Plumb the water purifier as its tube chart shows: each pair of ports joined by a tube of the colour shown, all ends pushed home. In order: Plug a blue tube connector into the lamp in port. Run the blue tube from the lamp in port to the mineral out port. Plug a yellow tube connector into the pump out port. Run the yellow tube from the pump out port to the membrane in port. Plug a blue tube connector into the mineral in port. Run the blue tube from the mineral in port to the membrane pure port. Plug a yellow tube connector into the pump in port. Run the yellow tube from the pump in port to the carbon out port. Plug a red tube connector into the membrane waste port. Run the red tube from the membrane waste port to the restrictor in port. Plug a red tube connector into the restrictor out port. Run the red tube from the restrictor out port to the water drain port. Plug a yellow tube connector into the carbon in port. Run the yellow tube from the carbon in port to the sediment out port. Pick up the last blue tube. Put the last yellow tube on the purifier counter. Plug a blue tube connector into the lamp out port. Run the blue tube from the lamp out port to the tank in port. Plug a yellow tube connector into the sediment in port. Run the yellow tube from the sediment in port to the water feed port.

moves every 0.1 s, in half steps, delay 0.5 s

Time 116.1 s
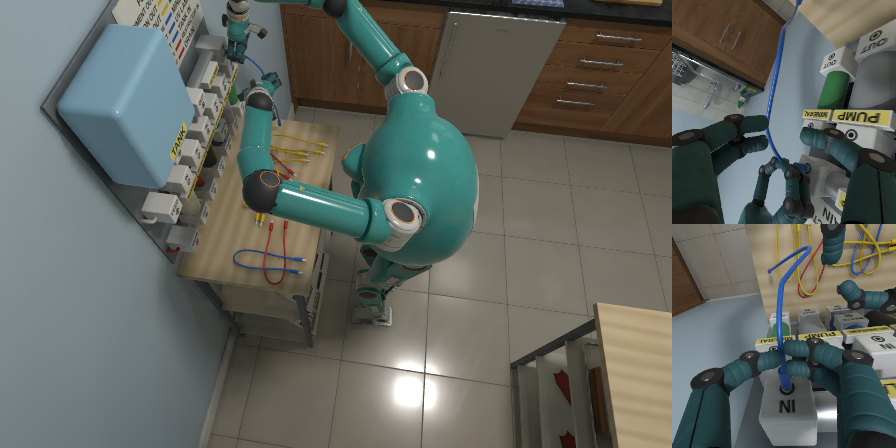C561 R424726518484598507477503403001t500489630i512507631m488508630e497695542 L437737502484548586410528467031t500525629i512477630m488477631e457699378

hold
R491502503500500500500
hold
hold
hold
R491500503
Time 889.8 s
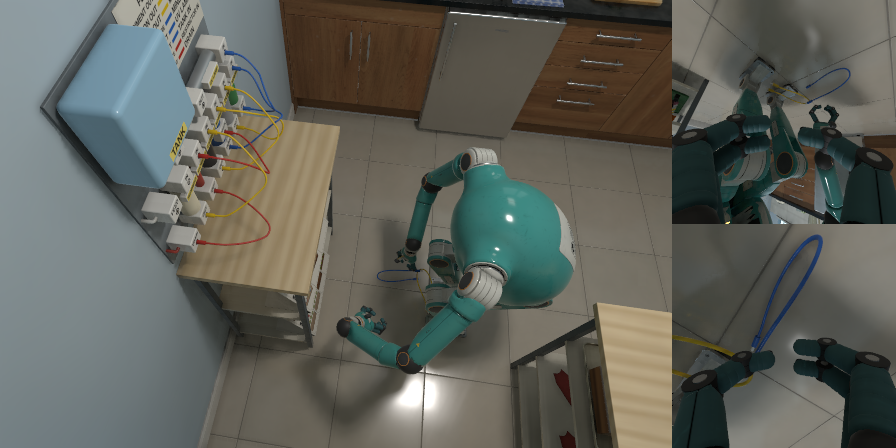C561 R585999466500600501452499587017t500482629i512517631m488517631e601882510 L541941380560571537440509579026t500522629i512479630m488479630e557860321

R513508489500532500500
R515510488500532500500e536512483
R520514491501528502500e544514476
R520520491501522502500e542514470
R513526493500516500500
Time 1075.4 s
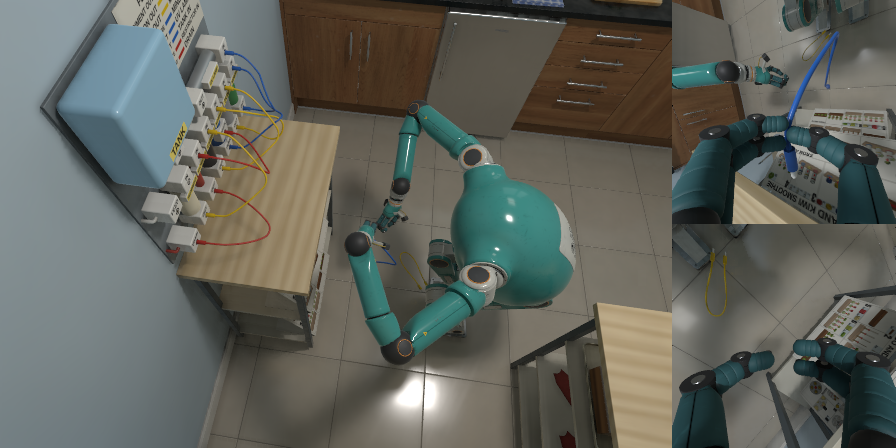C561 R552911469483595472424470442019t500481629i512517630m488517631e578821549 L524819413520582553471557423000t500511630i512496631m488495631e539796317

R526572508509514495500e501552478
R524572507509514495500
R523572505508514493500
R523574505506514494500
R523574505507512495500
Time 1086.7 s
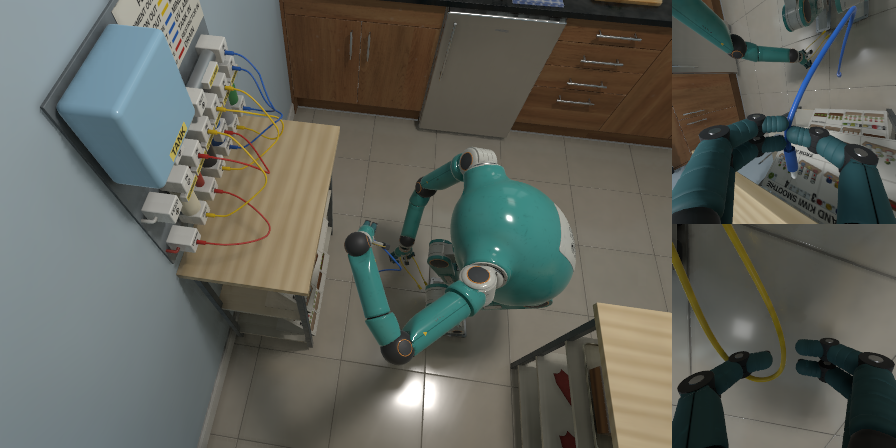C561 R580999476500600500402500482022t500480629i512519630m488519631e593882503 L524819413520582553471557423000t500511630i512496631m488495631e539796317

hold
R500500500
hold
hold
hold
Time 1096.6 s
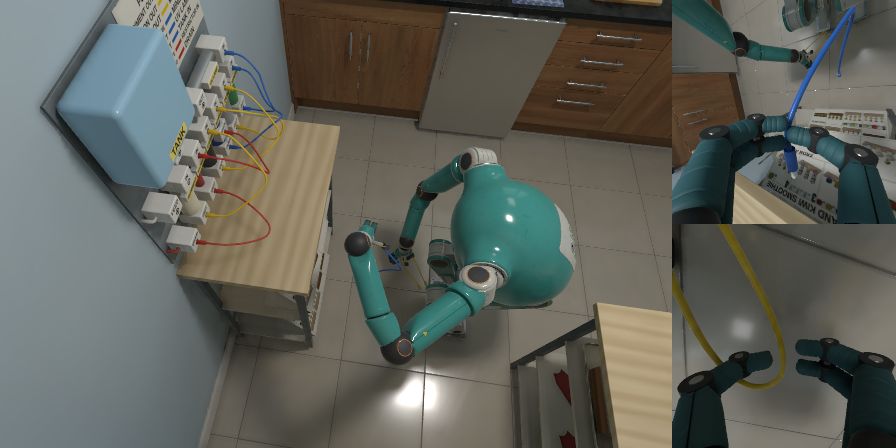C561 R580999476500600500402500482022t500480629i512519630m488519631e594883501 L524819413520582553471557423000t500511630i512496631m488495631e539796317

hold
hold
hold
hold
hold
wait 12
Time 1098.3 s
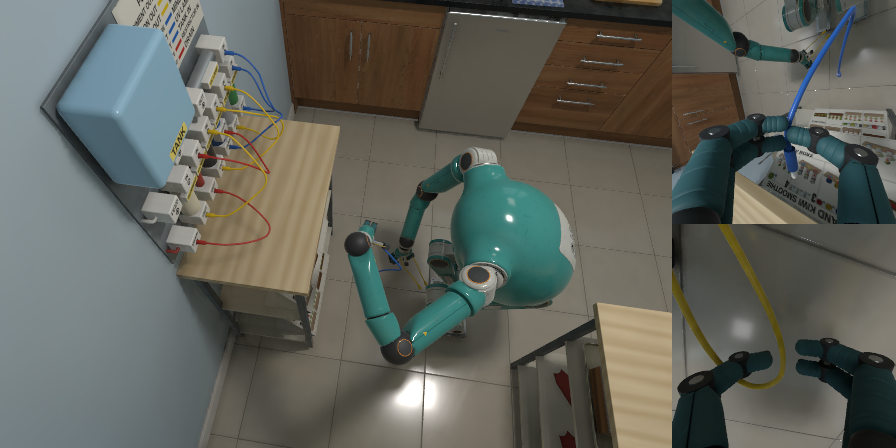C561 R580999476500600500402500482022t500480629i512519630m488519631e594883501 L524819413520582553471557423000t500511630i512496631m488495631e539796317

hold
hold
hold
hold
hold
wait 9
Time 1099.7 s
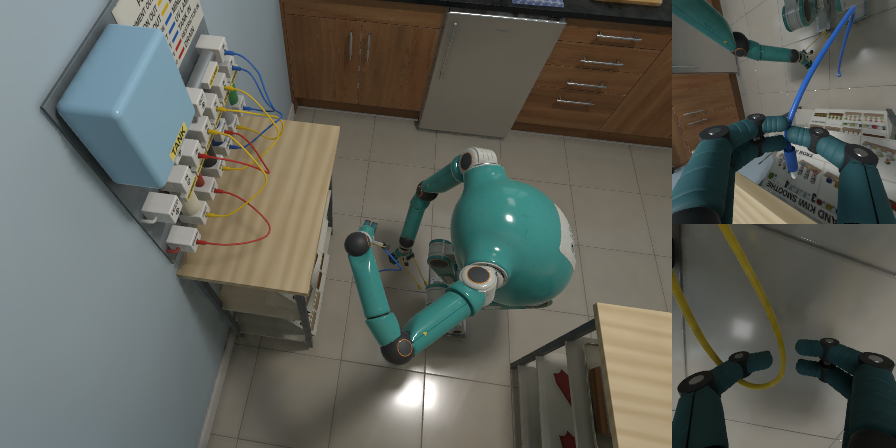C561 R580999476500600500402500482022t500480629i512519630m488519631e594883501 L524819413520582553471557423000t500511630i512496631m488495631e539796317

hold
Rt500504500i500497500m500497500
Rt500505500i500495500m500495500
Rm500495500
Rt500499500i500499500m500499500
Rt500501499i500499499m500499499
Rt500498500i500499500m500499500
Rt500501499i500498499m500498499
Rt500503499i500496499m500496499
Rt500502501i500499501m500499501
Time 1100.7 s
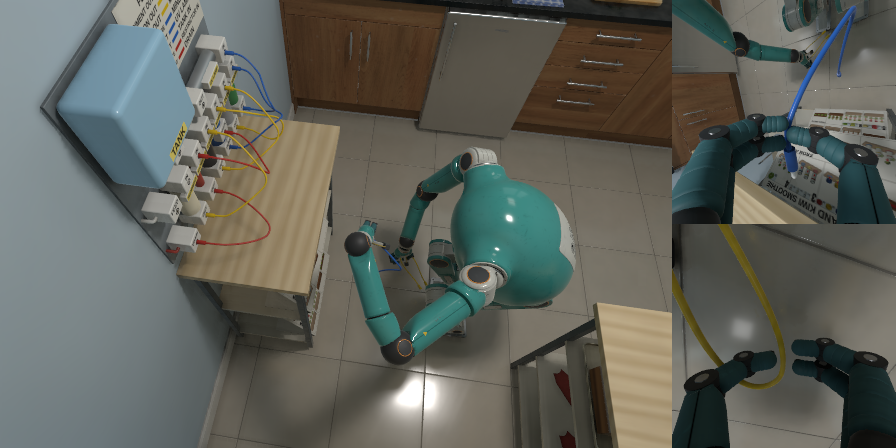C561 R580999476500600500402500482014t500484629i512515630m488515631e594883501 L524819413520582553471557423000t500511630i512496631m488495631e539796317

Rt500501500i500500501m500499500
Rt500501501i500499501m500499501
Rt500504500i500495500m500495500
Rt500504501
Rt500504500i500495500m500495500
Rt500504500i500495500m500495500
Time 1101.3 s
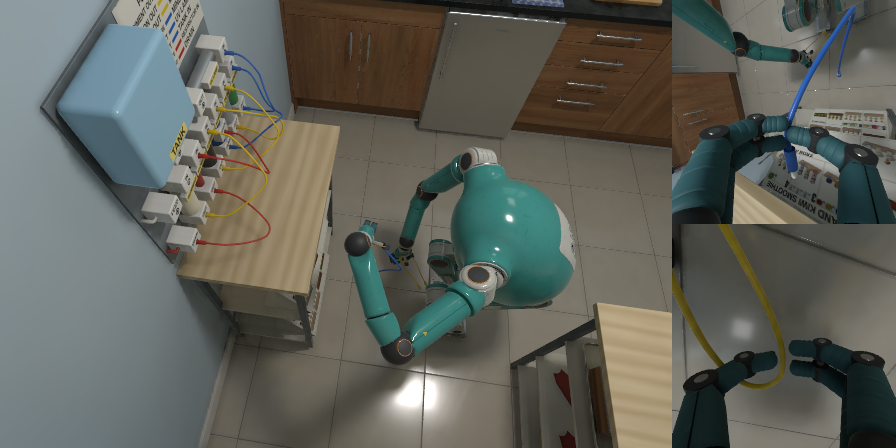C561 R580999476500600500402500482010t500486629i512513630m488513630e594883501 L524819413520582553471557423000t500511630i512496631m488495631e539796317

Rt500504500i500495500m500495500
Rt500505500i500494500m500494500
Rt500500499i500494499m500494499
Rt500502498i500495498m500495498
Rt500505497i500496497m500496497
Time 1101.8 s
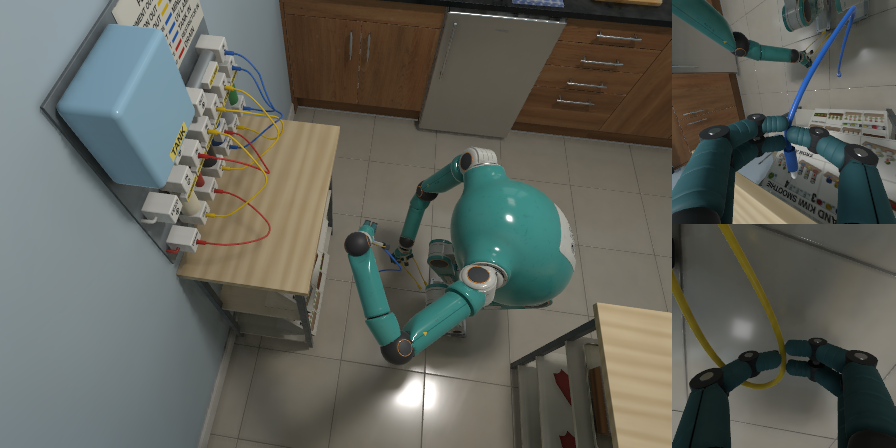C561 R580999476500600500402500482002t500489630i512509631m488509631e594883501 L524819413520582553471557423000t500511630i512496631m488495631e539796317

Rt500508496i500495496m500495496
Rt500510494i500494495m500494495
Rt500509495
Rm500494496
hold
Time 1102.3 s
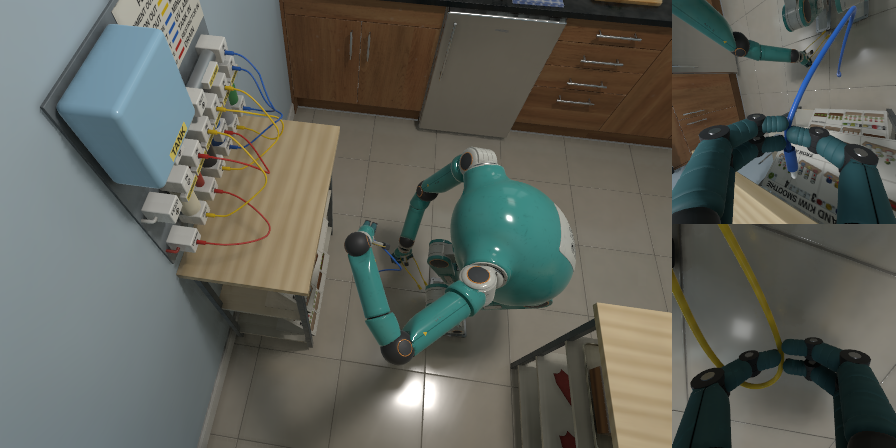C561 R580999476500600500402500482000t500488631i512505632m488505633e594883501 L524819413520582553471557423000t500511630i512496631m488495631e539796317

hold
hold
hold
hold
hold
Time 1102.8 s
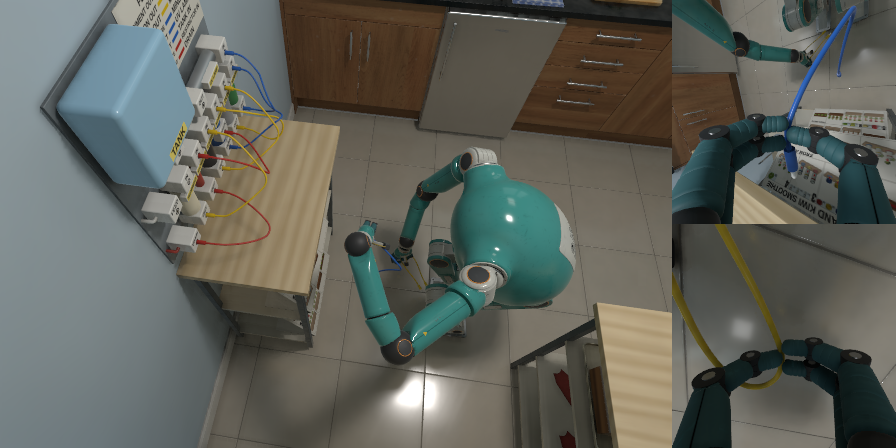C561 R580999476500600500402500482000t500490630i512506632m488505631e594883501 L524819413520582553471557423000t500511630i512496631m488495631e539796317

hold
hold
hold
hold
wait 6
R500496500
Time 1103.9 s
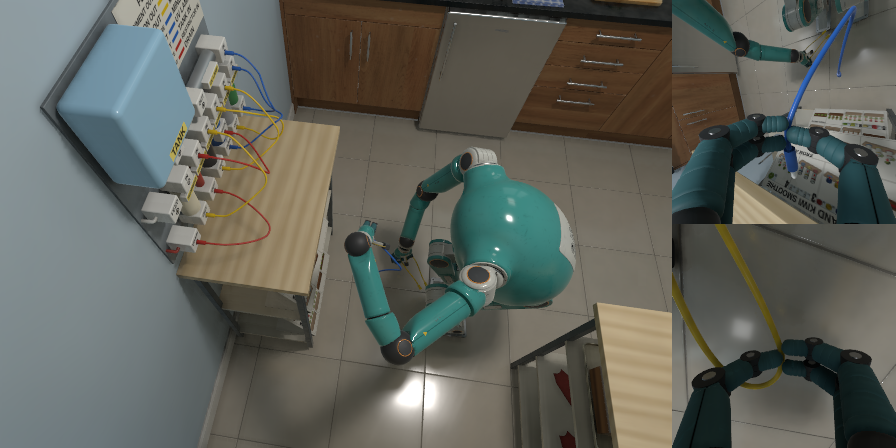C561 R580999476500600500402500482000t500490630i512506632m488505631e594883501 L524819413520582553471557423000t500511630i512496631m488495631e539796317

R502490499
R501484497
R501480497
R502478499e488486526
R501476497
R501476497
R501474497
R501474496
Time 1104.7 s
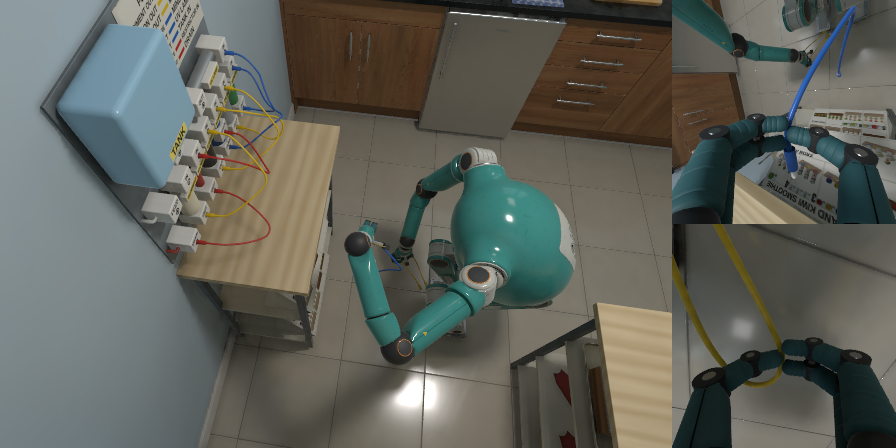C561 R580999476500600500402500482000t500490630i512506632m488505631e593881505 L524819413520582553471557423000t500511630i512496631m488495631e539796317

R501476497
R503478497
R502480499
R502486499
R500492500
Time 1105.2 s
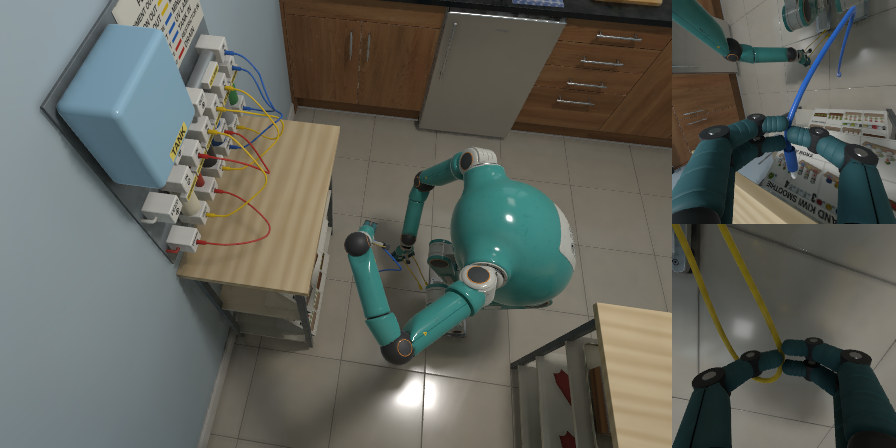C561 R581999475500600500402500482000t500490630i512506632m488505631e591878512 L524819413520582553471557423000t500511630i512496631m488495631e539796317

hold
hold
hold
hold
R500490500
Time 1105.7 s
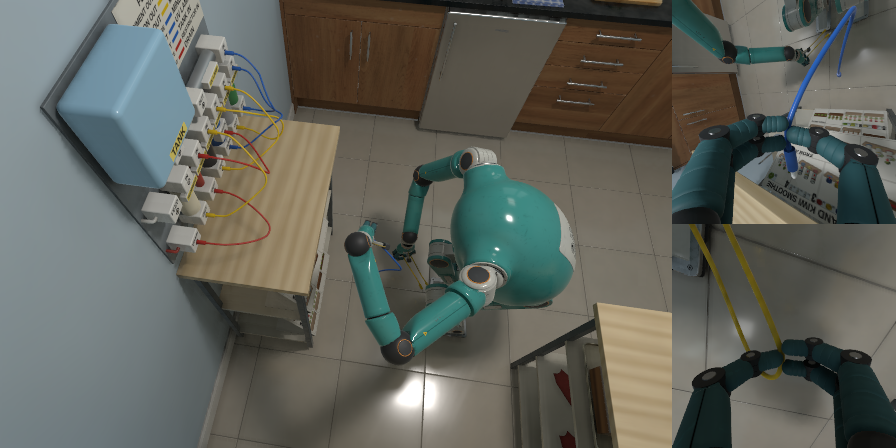C561 R581996475500600500402500482000t500490630i512506632m488505631e591876516 L524819413520582553471557423000t500511630i512496631m488495631e539796317

R500480500
R499470503
R497462503500502500500e488478527
R496456501
R497454503i500493496
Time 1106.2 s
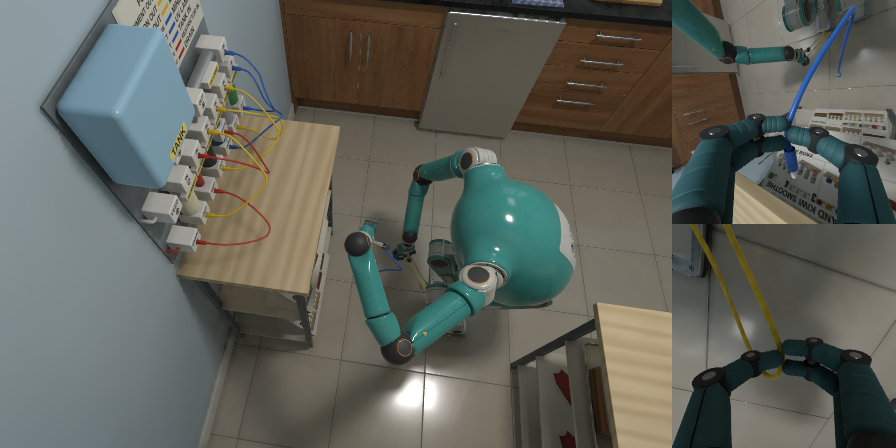C561 R581995475500600500402500482000t500490630i512506632m488505631e591875516 L524819413520582553471557423000t500511630i512496631m488495631e539796317

R497454503500502500500
R495452504
R495452504e488470526
R495452504
R497452503499502498500
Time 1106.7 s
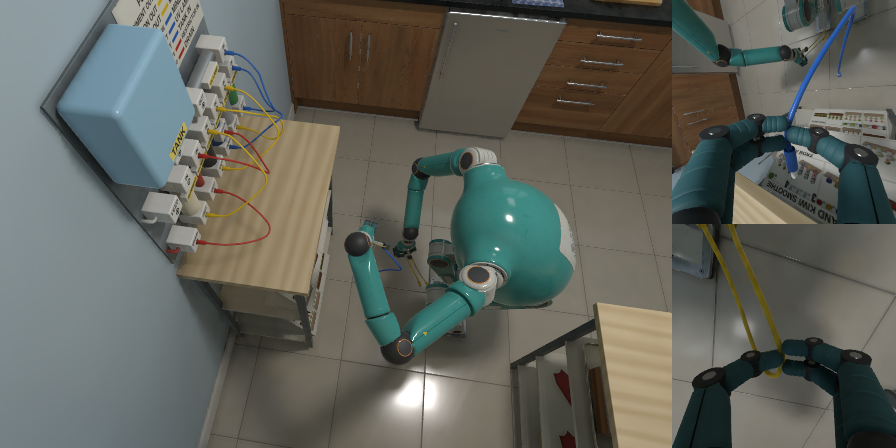C561 R581985475500600500402500482000t500490630i512506632m488505631e589870524 L524819413520582553471557423000t500511630i512496631m488495631e539796317

R496452506
R496454506500502500500
R493454505500502500500
R492452503500504500500e488470519
R493452505
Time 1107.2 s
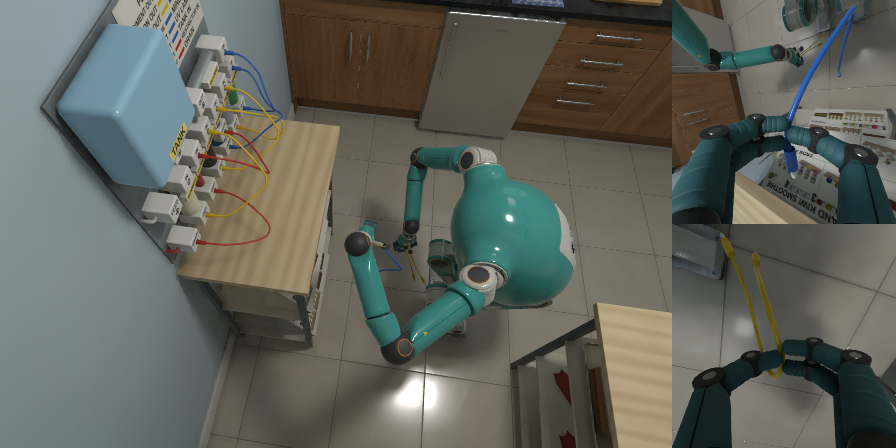C561 R579972476500600500401500483000t500490630i512506632m488505631e587862531 L524819413520582553471557423000t500511630i512496631m488495631e539796317

R494452506500502500500
R493452505500504500500
R492454507
R490454508500504500500
R489454506
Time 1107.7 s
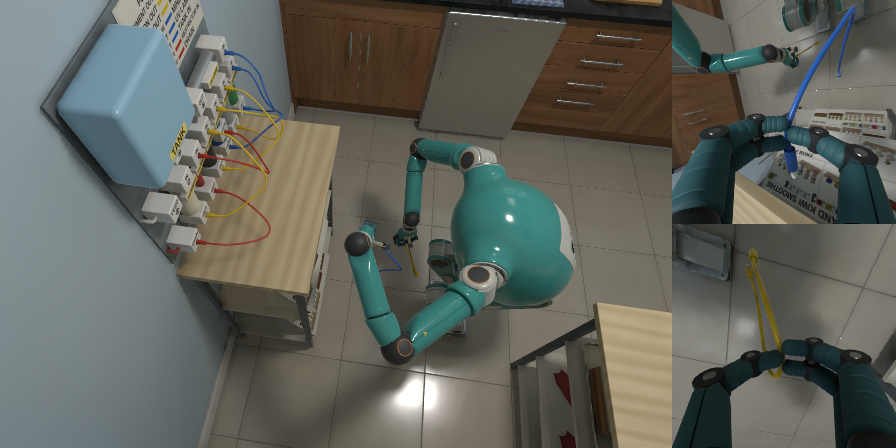C561 R578959477500600500401500486000t500490630i512506632m488505631e585854537 L524819413520582553471557423000t500511630i512496631m488495631e539796317

R492454507499502498500e490466514
R490454508499504498500
R490454508500504500500
R490454508500504500500
R488454508
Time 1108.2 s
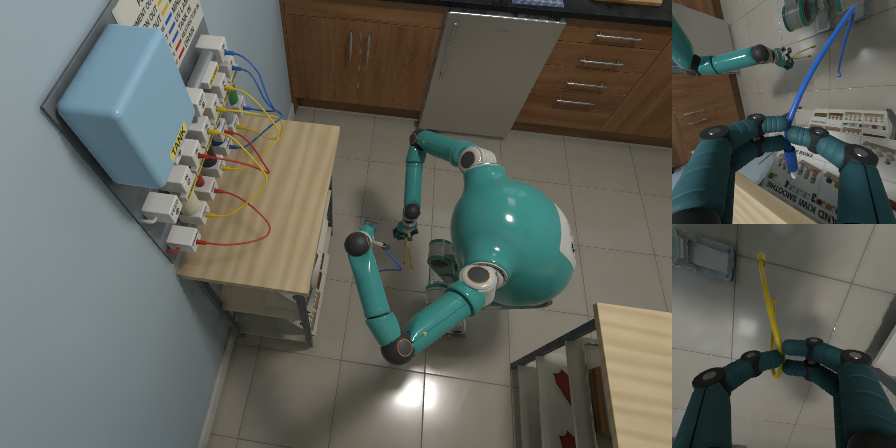C561 R576945479499600500401499489000t500490630i512506632m488505631e584846543 L524819413520582553471557423000t500511630i512496631m488495631e539796317

R487452507500504500500
R490454508
R488456508500502500500
R486454509500504500500
R487454511e495460510
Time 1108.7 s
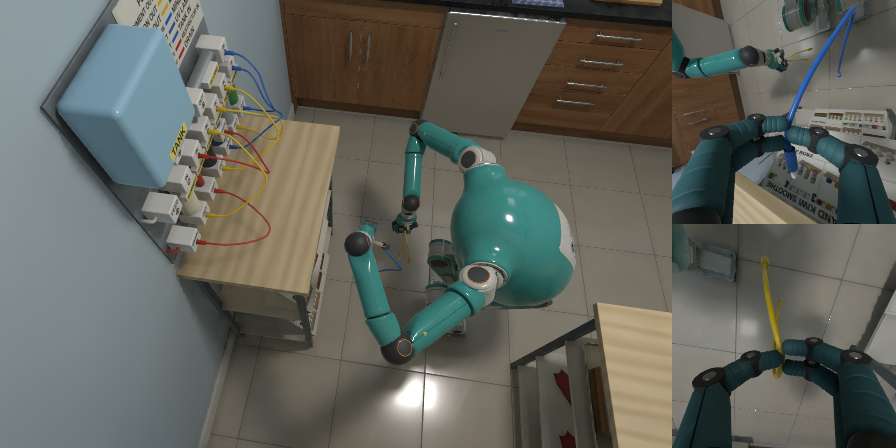C561 R573933481500600500400500493000t500490630i512506632m488505631e584837547 L524819413520582553471557423000t500511630i512496631m488495631e539796317

R485454512502504499500
R486454509
R486454509499504498500
R487456511
R485456512500502500500
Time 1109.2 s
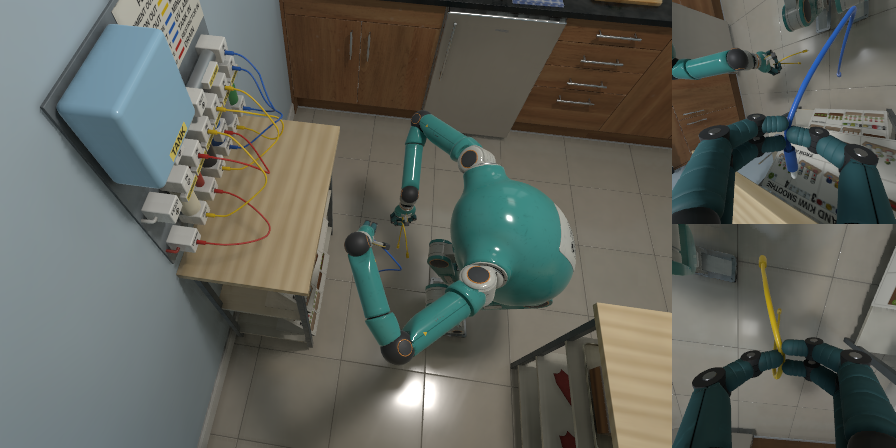C561 R570920484499600500400499496000t500490630i512506632m488505631e584828550 L524819413520582553471557423000t500511630i512496631m488495631e539796317

R484456510500504500500
R485456512500504500500
R483456512500504500500
R482456510
R482456510500502500500
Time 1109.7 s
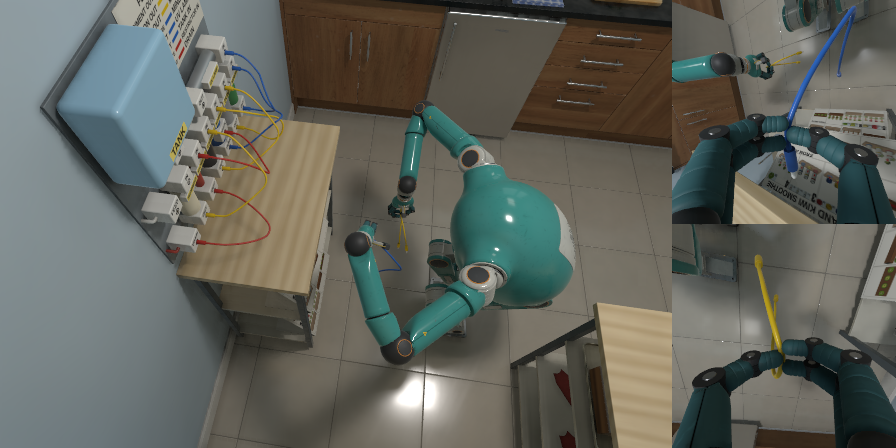C561 R566907487500600500400500499000t500490630i512506632m488505631e585818553 L524819413520582553471557423000t500511630i512496631m488495631e538797317

R483456512500504500500
R484456514
R483456512500502500500
R485462512500504500500
R486468509e506476500
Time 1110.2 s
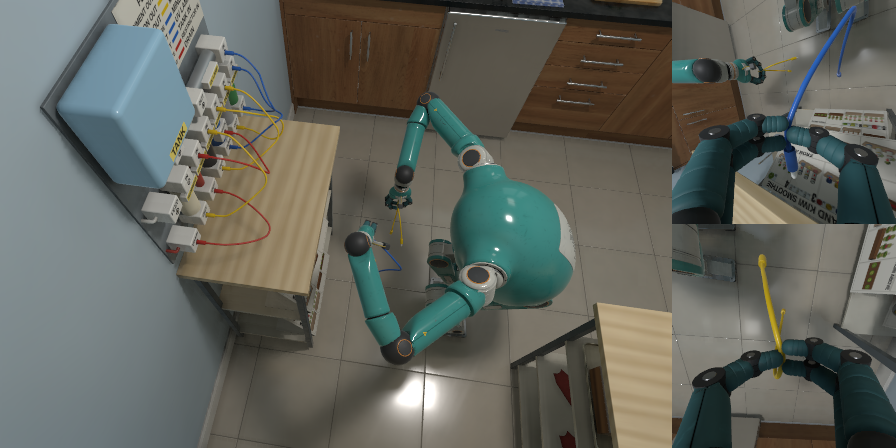C561 R561895490500600500400500502000t500490630i512506632m488505631e588809555 L524819413520582553471557423000t500511630i512496631m488495631e538797317

R489478506
R493486505
hold
R498498501500502500500
hold
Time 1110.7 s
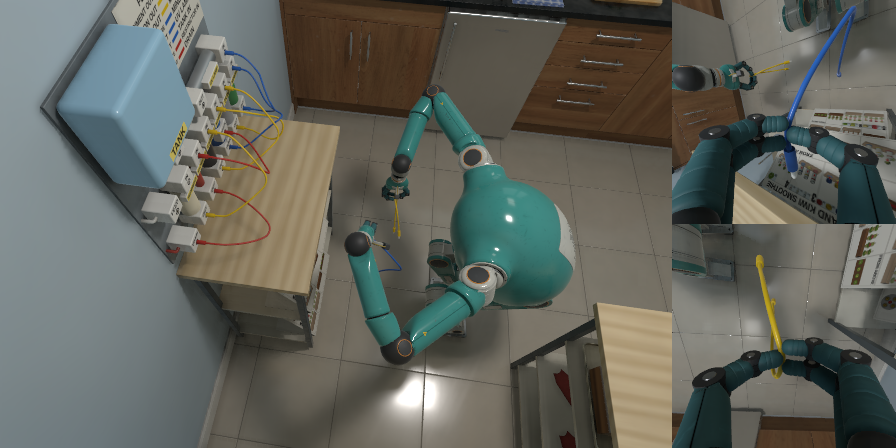C561 R557883493500600500400500505000t500490630i512506632m488505631e591802556 L524819413520582553471557423000t500511630i512496631m488495631e539796317

hold
hold
hold
hold
hold
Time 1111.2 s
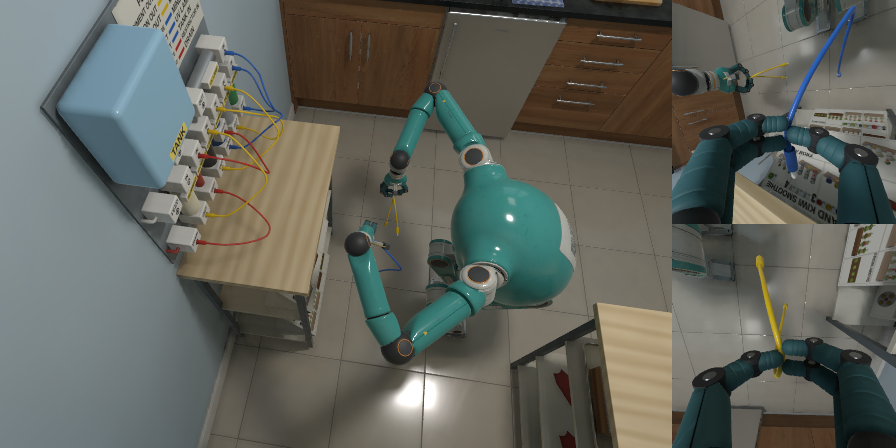C561 R556881494500600500400500506000t500490630i512506632m488505631e592801556 L524819413520582553471557423000t500511630i512496631m488495631e539796317

hold
hold
hold
hold
hold
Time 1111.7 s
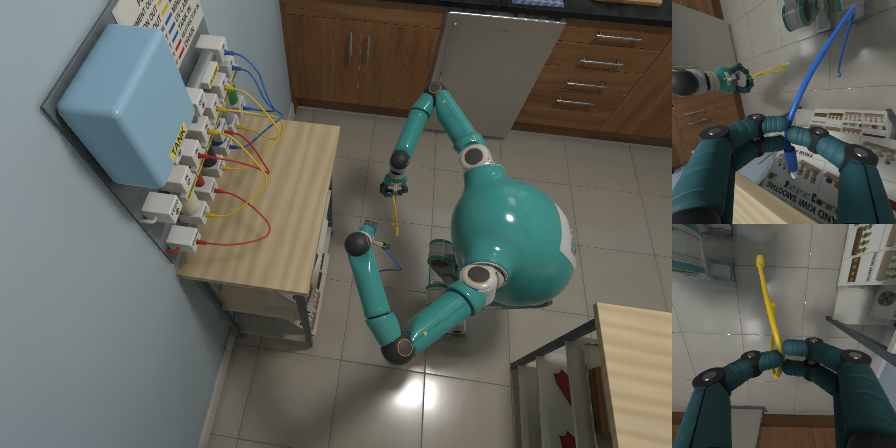C561 R556881494500600500400500506000t500490630i512506632m488505631e592801556 L524819413520582553471557423000t500511630i512496631m488495631e539796317

hold
hold
hold
hold
hold
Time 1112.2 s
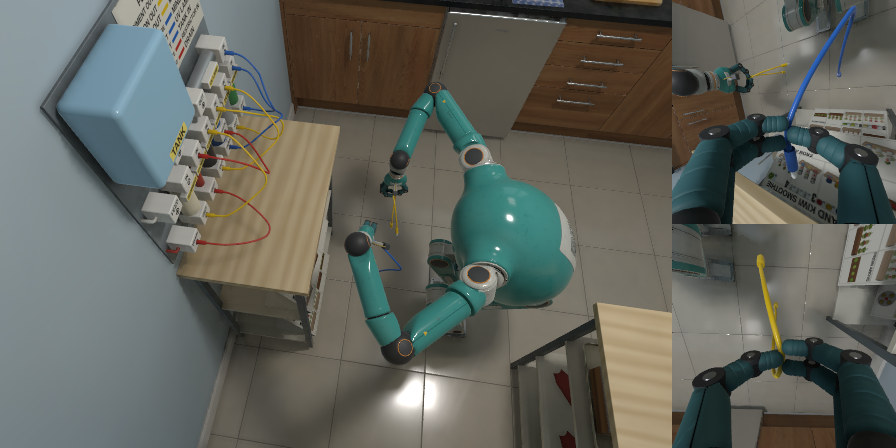C561 R556881494500600500400500506000t500490630i512506632m488505631e592801556 L524819413520582553471557423000t500511630i512496631m488495631e539796317

hold
hold
hold
R500498500
R500494500 L501494502
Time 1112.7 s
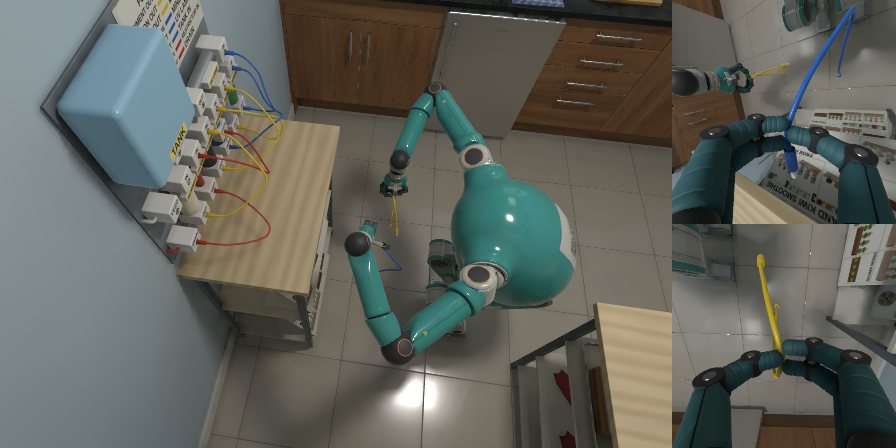C561 R556881494500600500400500506000t500490630i512506632m488505631e592801556 L524819413520582553471557423000t500511630i512496631m488495631e539796317

R500486500e504494501 L503484501e501490502
R500478500e506490500 L502476499e503482501
R500470500e506482500 L500470500e504474501
R500464500e508476499 L500464500e503470503
R498454501e510470499 L500454500e506462504
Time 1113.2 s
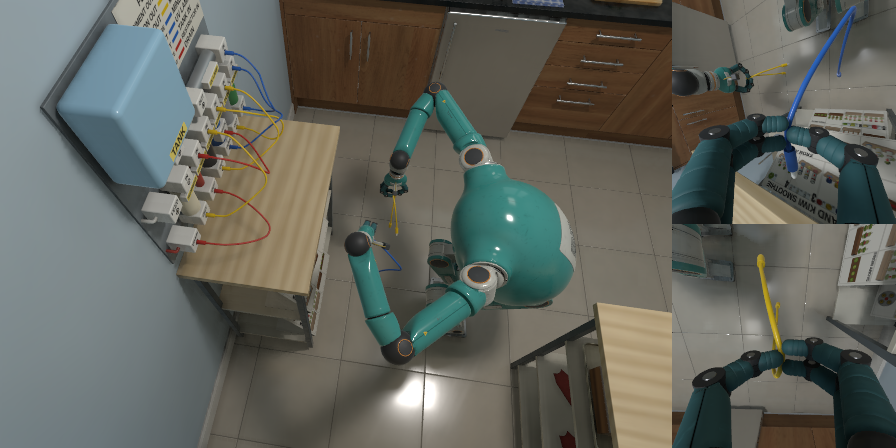C561 R556880494500600500400500506000t500490630i512506632m488505631e592800556 L524819413520582553471557423000t500511630i512496631m488495631e539796317

R500448500501500502500e510464499 L500448500501500502500e506456504
R500450500e508462499 L500450500e506456504
R500454500e506464498 L500454500e506458504
R500458500e506466498 L500458500e505458502
R500460500e506466498 L500460500e505458502
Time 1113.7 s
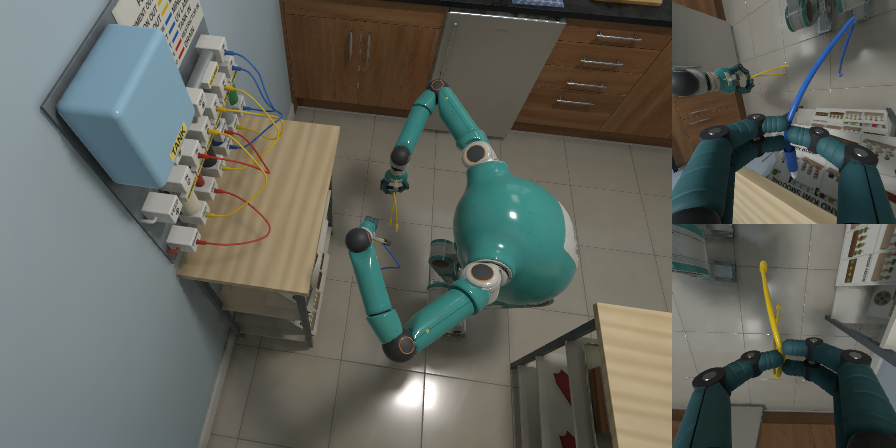C561 R556872494500600500400500506000t500490630i512506632m488505631e594795556 L524810413520582554471557423000t500511630i512496631m488495631e540788318

R500456500e506464498 L500454500e505456502
R498454501e506462498 L500454500e505456502
R500456500e506462498 L500454500e505456502
R500454500e506462498 L500456500e505456502
R500454500e506462498 L500454500e505456502
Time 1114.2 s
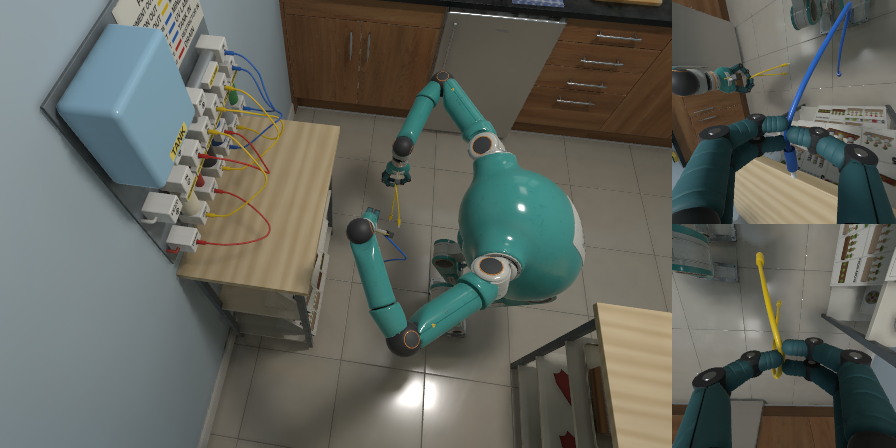C561 R556859494499600500400499506000t500490630i512506632m488505631e596785556 L524796413519582554471557423000t500511630i512496631m488495631e541776319

R498454501e506462498 L500454500e505454502
R498454501e506462498 L500454500e507452502
R500454500e506460498 L500454500e507452502
R500454500e506460498 L500452500e507452502
R500458500501500502500e506462498 L500456500501500502500e509456501
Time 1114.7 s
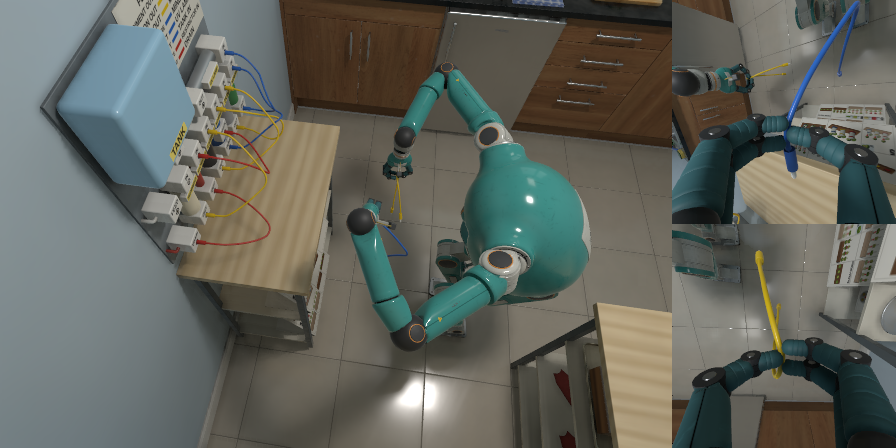C561 R555846494499600500400499506000t500490630i512506632m488505631e597774555 L524784413520582554471557423000t500511630i512496631m488495631e542763319

R500462500e508466497 L502462499e509458501
R500458500e508464497 L502458499e511454502
R498456501e509460495 L500456500e511448502
R500454500e509458495 L500454500e514446504
R500456500e511460494 L500456500e514448504
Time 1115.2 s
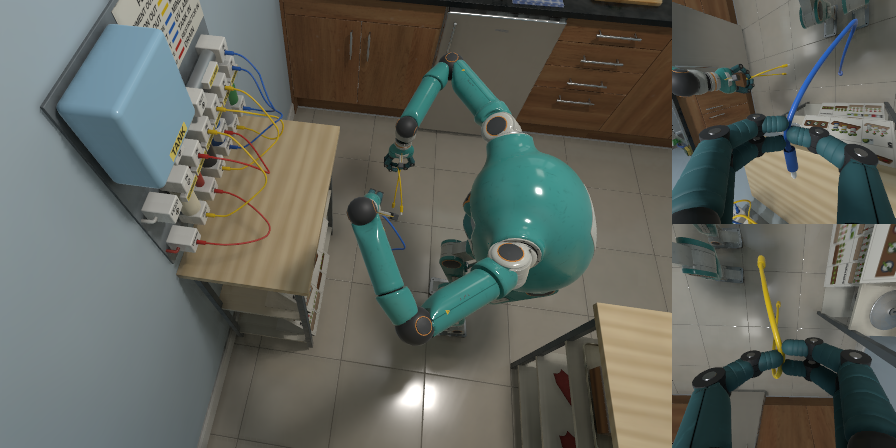C561 R555833494499600500400499506000t500490630i512506632m488505631e599763555 L524771413519582554471557423000t500511630i512496631m488495631e544750320

R502458499e513462493 L502458499e517450505
R502460499e514462491 L500460500e519448506
R500462500e516464490 L500462500e522448507
R500470500e517470488 L500472500e522454509
R502480499499500498500e517478488 L498482501e521462512
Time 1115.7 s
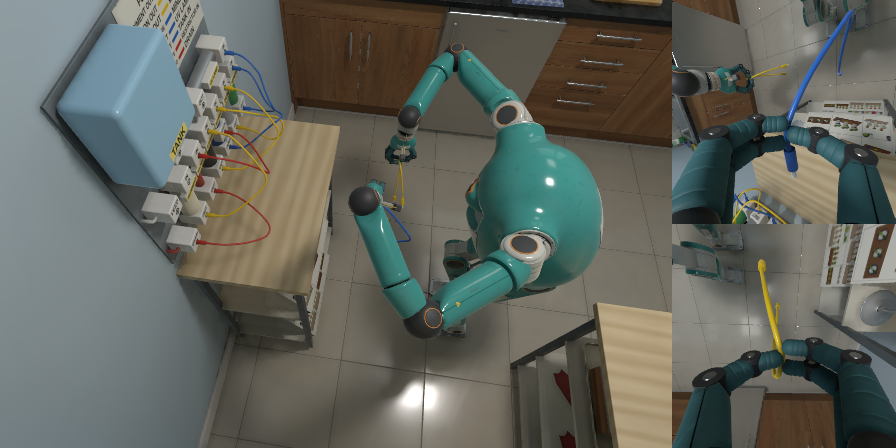C561 R555821495498600501400498506000t500490630i512506632m488505631e601752553 L524759413519582554470557424000t500511630i512496631m488495631e548737321

R502488499 L496490499499500498500
R504500501499500498500e507506495 L496502499e505494507
R504504499499500498500 L498506501499498498500
hold
R500498500 L502498499500500500500
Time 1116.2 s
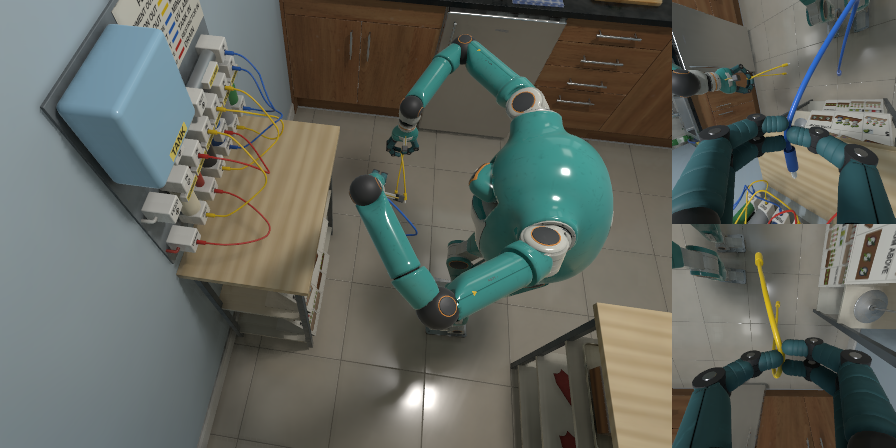C561 R555811494498600500400498506000t500490630i512506632m488505631e605744550 L524749413519582554470557424000t500511630i512496631m488495631e554724323

hold
L500494500
hold
hold
hold
